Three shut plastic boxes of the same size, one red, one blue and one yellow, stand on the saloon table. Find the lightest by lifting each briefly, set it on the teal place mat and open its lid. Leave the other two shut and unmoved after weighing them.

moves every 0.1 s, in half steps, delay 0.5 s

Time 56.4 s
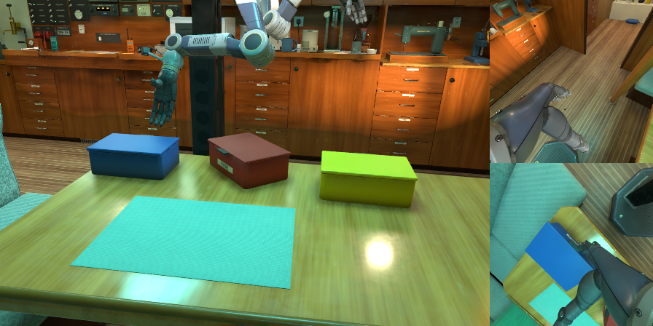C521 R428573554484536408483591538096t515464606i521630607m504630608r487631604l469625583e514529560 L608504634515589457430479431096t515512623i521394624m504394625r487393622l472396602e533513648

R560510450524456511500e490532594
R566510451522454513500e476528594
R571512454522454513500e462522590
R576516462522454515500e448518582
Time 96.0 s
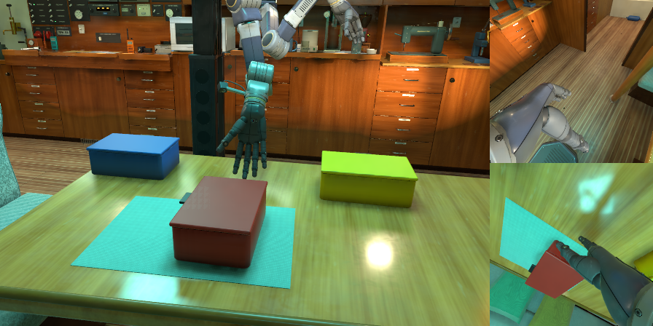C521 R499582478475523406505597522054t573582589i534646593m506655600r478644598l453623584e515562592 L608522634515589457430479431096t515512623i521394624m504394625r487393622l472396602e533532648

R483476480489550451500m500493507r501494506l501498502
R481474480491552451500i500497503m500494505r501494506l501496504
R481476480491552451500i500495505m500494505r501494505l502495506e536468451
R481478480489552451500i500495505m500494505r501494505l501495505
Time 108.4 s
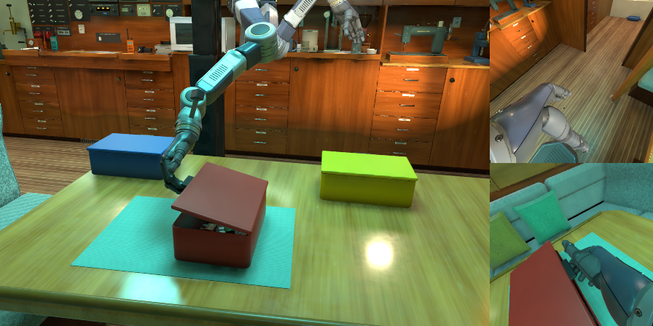C521 R475592444551566444418515444000t566590586i522562618m505561623r488557617l470552601e517521540 L608522634515589457430479431096t515512623i521394624m504394625r487393622l472396602e533532648

R585454487484498500500e550490526
R587468486486498500500e542506531
R583480485488500502500e534514532
R575490488488500502500e524520529
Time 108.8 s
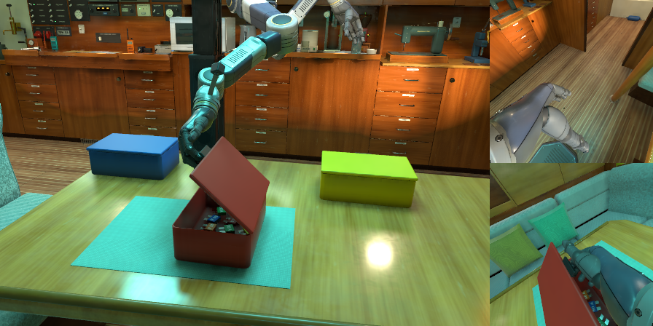C521 R487575442550560437418509443000t566590586i522562618m505561623r488557617l470552601e531516543 L608522634515589457431479431096t515512623i521394624m504394625r487393622l472396602e533532648

R559496490490500499500e513524522
R544500494494500499500
R522500499496500501500
R506498501
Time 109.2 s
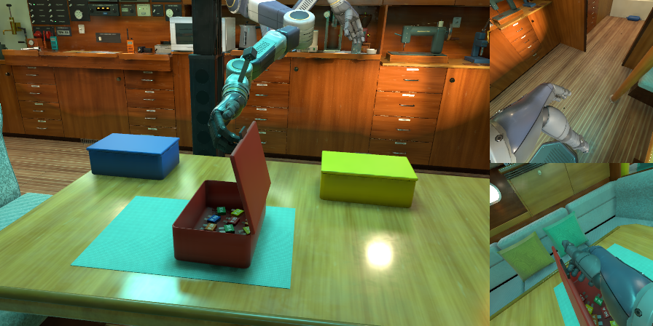C521 R505565438550554432418502442000t566590586i522562618m505561623r488557617l470552601e543514549 L608522634515589457431479431096t515512623i521394624m504394625r487393622l472396602e533532648

hold
hold
hold
hold
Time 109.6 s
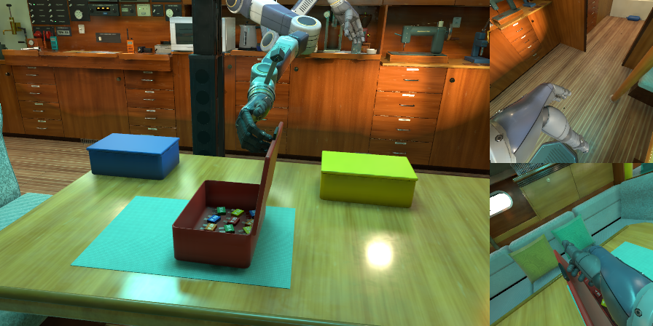C521 R519564435549549428418498442000t566590586i522562618m505561623r488557617l470552601e547518554 L608522634515589457431479431096t515512623i521394624m504394625r487393622l472396602e533532648

R496496503
hold
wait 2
R469492510
R442488522
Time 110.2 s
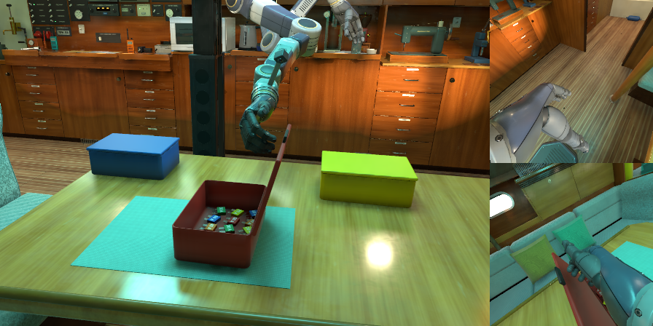C521 R520564435549549428418497442000t566590586i522562618m505561623r488557617l470552601e547519555 L608522634515589457431479431096t515512623i521394624m504394625r487393622l472396602e533532648

R444484548
R463482573
R480480589e540506545
R489480596i501501500m500501501r500501501l500501501
R493482596t501500500i503517504m500516505r498515505l497512504
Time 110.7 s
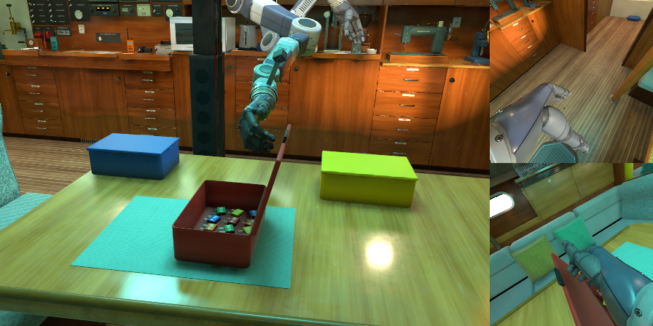C521 R518563435549549428418497442000t566590586i522562618m505561623r488557617l470552601e547519555 L608522634515589457431479431096t515512623i521394624m504394625r487393622l472396602e533532648

R490484594t502499500i506543504m500552505r495545506l490536505
R491484584t502498500i507557495m500570493r492570492l487549497e527508549
R491488572t501498501i506545489m500552489r494550491l488545489e521504540
R496492543i503524490r497524490l493525489
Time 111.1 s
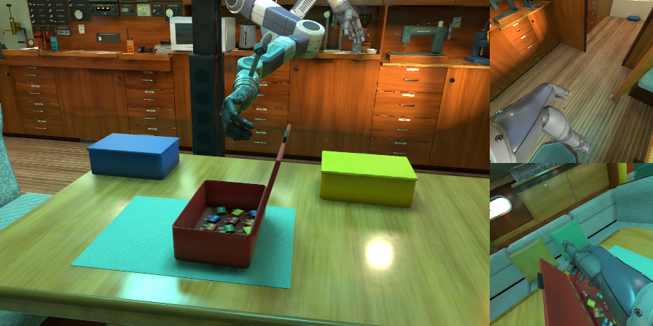C521 R508560449549549428418497443000t566590586i522562618m505561623r488557617l470552601e552520561 L608522634515589457431479431096t515512623i521394624m504394625r487393622l472396602e533532648

R498496516t501500500i502514491m500513492r499511493l497511493
Rl499503498
Rm500506496
Ri500501499
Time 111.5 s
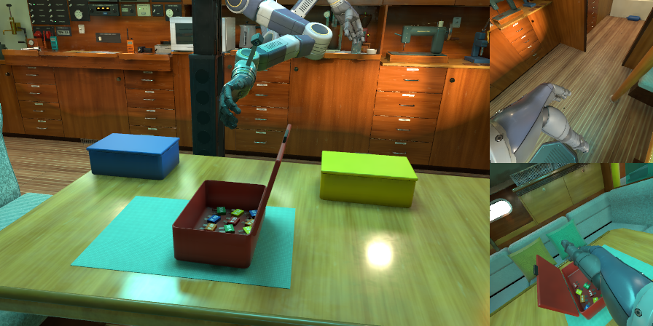C521 R507557467548549427418496443000t568589586i527592624m506596631r484588625l463576607e559523573 L608522634515589457431479431096t515512623i521394624m504394625r487393622l472396602e533532648

hold
hold
hold
hold
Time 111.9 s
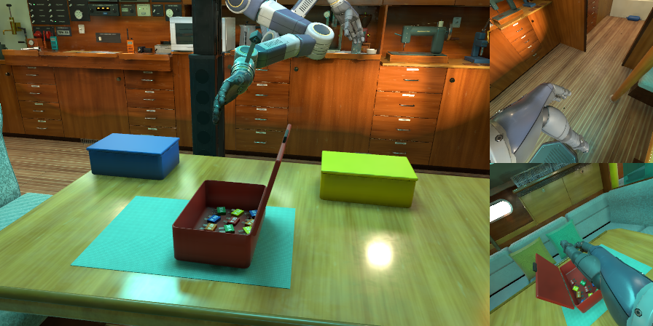C521 R506556474549549428418497443031t569588587i532629610m506638616r479630611l454611595e561523576 L608522634515589457431479431096t515512623i521394624m504394625r487393622l472396602e533532648

hold
hold
hold
hold
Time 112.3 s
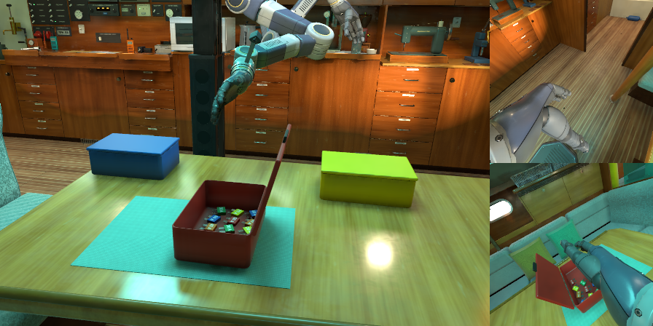C521 R506556474549549428418497442033t569588586i532632608m506641614r479633609l454612595e561523576 L608522634515589457430479431096t515512623i521394624m504394625r487393622l472396602e533532648

hold
hold
hold
hold
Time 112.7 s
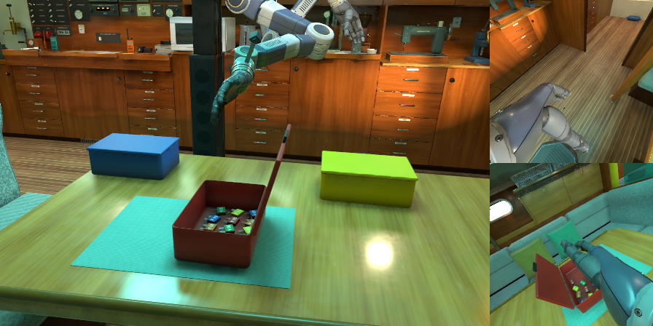C521 R506556474549549428418497442033t569588586i532632608m506641614r479633609l454612595e561523576 L608522634515589457431479431096t515512623i521394624m504394625r487393622l472396602e533532648

done
